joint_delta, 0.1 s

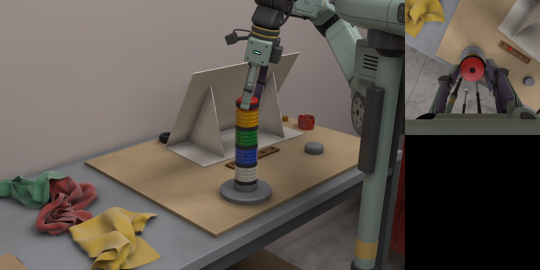R joints 25 114 -48 131 -56 98 75, 413 236 264, 16 14 -98, 68 -73 0, 54. Torso joints 583. Base. Camera -564 902 613, 82 -45 -35, -49 -87 -2

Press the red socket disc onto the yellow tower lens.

R502496492510493492503490
